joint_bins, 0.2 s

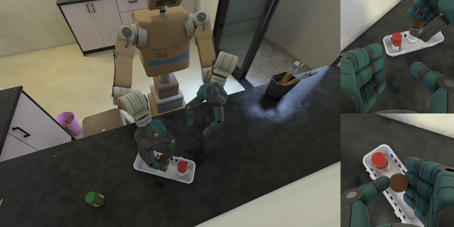R joints 55 27 83 -146 98 -92, 748 -245 988, 53 19 -83, 33 -94 -1, 28, tips 0 -28 179, 43 26 183, 14 26 183, -14 26 183, -43 26 183. L joints 63 0 87 -150 100 -104, 691 -58 1058, 46 -54 -71, -76 -65 0, 56, tips 0 43 180, 43 -40 183, 14 -40 183, -14 -40 183, -43 -40 183. Torso joints 423. Camera 993 -284 1615, -58 18 -80, 33 94 -3

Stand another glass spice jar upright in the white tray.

122 125 128 125 122 126 22 128 128 128 128 128 128 128 128 128 128 128 128 128 128 128 128 128 128 128 128 128 93 128 128 128 128 128 128 128 128 128 128 128 128 128 128 128 128
